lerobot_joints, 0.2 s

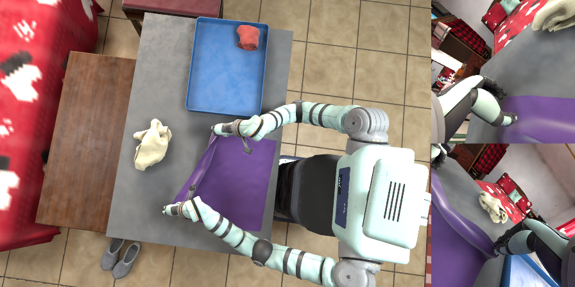R joints 34 20 -12 119 42 -112 65, 544 -184 898, 20 -1 -98, 98 -3 20, 0, tips 13 33 106, 19 42 106, 3 43 107. L joints 60 12 -20 62 28 -93 77, 680 133 816, 1 0 -100, -94 -34 -1, 40, tips 13 -13 104, 17 -66 105, 3 -66 106. Torso joints 210. Base. Camera 526 -7 2034, 2 -12 -99, -99 -13 0
{"right_j1.pos": 34.0, "right_j2.pos": 20.4, "right_j3.pos": -11.6, "right_j4.pos": 118.7, "right_j5.pos": 42.2, "right_j6.pos": -112.4, "right_j7.pos": 64.7, "right_grip.pos": 0, "right_thumb_x.pos": 12.7, "right_thumb_y.pos": 33.4, "right_thumb_z.pos": 106.1, "right_index_x.pos": 19.1, "right_index_y.pos": 42.2, "right_index_z.pos": 105.5, "right_middle_x.pos": 3.5, "right_middle_y.pos": 43.3, "right_middle_z.pos": 107.1, "left_j1.pos": 59.9, "left_j2.pos": 11.6, "left_j3.pos": -19.7, "left_j4.pos": 61.5, "left_j5.pos": 28.4, "left_j6.pos": -93.2, "left_j7.pos": 76.6, "left_grip.pos": 49, "left_thumb_x.pos": 12.9, "left_thumb_y.pos": -13.4, "left_thumb_z.pos": 104.4, "left_index_x.pos": 17.4, "left_index_y.pos": -65.8, "left_index_z.pos": 105.1, "left_middle_x.pos": 3.4, "left_middle_y.pos": -65.7, "left_middle_z.pos": 105.6, "t1.pos": 209.7, "forward.pos": 0.0, "left.pos": 0.0, "turn_left.pos": 0.0}

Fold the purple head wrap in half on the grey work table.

{"right_j1.pos": 34.0, "right_j2.pos": 20.4, "right_j3.pos": -11.6, "right_j4.pos": 118.7, "right_j5.pos": 42.2, "right_j6.pos": -112.3, "right_j7.pos": 64.7, "right_grip.pos": 1, "right_thumb_x.pos": 13.5, "right_thumb_y.pos": 51.0, "right_thumb_z.pos": 100.3, "right_index_x.pos": 17.1, "right_index_y.pos": 33.3, "right_index_z.pos": 101.8, "right_middle_x.pos": 4.1, "right_middle_y.pos": 36.8, "right_middle_z.pos": 103.7, "left_j1.pos": 59.7, "left_j2.pos": 11.5, "left_j3.pos": -19.9, "left_j4.pos": 61.2, "left_j5.pos": 28.2, "left_j6.pos": -92.6, "left_j7.pos": 76.5, "left_grip.pos": 49, "left_thumb_x.pos": 13.0, "left_thumb_y.pos": -13.2, "left_thumb_z.pos": 104.8, "left_index_x.pos": 17.7, "left_index_y.pos": -65.8, "left_index_z.pos": 105.9, "left_middle_x.pos": 3.4, "left_middle_y.pos": -65.4, "left_middle_z.pos": 105.3, "t1.pos": 209.7, "forward.pos": -0.1, "left.pos": 0.0, "turn_left.pos": 0.0}
